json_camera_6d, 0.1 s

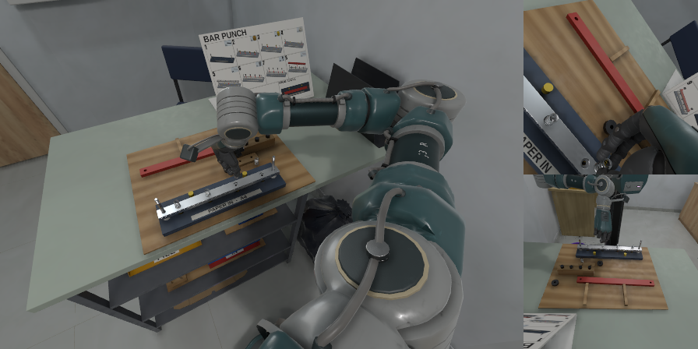R -71 -10 594, 23 68 70, -60 -46 65, 4, tips 15 37 125, 24 57 126, 6 55 126, -10 41 59, -21 40 53. Base. Camera 1348, 0 -65 -76
{"arm": {"position": [-0.071, -0.010, 0.594], "rotation": [-0.768, 0.568, -0.297, -0.597, -0.465, 0.654], "gripper": 0.004, "thumb": [0.015, 0.037, 0.125], "index": [0.024, 0.057, 0.126], "middle": [0.006, 0.055, 0.126], "ring": [-0.010, 0.041, 0.059], "little": [-0.021, 0.040, 0.053]}, "base": [0.000, 0.000, 0.000]}

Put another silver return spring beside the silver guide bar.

{"arm": {"position": [-0.075, 0.005, 0.608], "rotation": [-0.766, 0.572, -0.293, -0.595, -0.458, 0.661], "gripper": 0.000, "thumb": [0.015, 0.045, 0.122], "index": [0.023, 0.053, 0.125], "middle": [0.007, 0.052, 0.124], "ring": [-0.010, 0.042, 0.059], "little": [-0.021, 0.040, 0.053]}, "base": [0.000, 0.000, 0.000]}
